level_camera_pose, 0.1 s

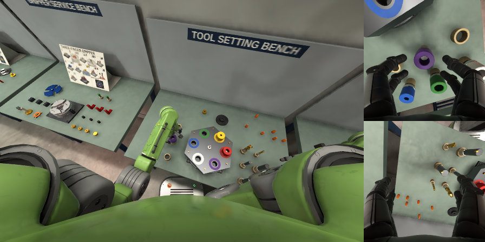R 557 596 110, 0 100 0, -100 0 0, 126, tips 18 -74 147, 18 74 147, -18 74 147, -18 -74 147. L -63 740 312, 0 100 0, -71 0 -71, 70, tips 19 43 147, 18 -43 147, -18 -43 146, -18 43 146. Base. Head 0 60. Camera 854, 0 87 50, 100 0 0
R639649278500600500400500500126t500500500i500500500m500500500r500500500 L484685328500600500429500429070t500500500i500500500m500500500r500500500 B500500500 E500500

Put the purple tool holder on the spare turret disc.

L484692328500600500429500429049t500488500i500512500m500512500r500488500
